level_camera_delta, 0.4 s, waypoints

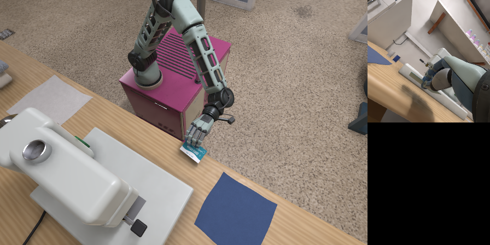R 23 615 257, -43 58 -69, -31 -81 -49, 0, tips 12 30 106, 18 36 99, 4 37 98, -10 55 102, -23 59 92. Camera 667, -3 87 50, 100 3 0

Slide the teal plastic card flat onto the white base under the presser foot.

R488486496500500500500t502522492i498492494m500491495r500501500l500500500
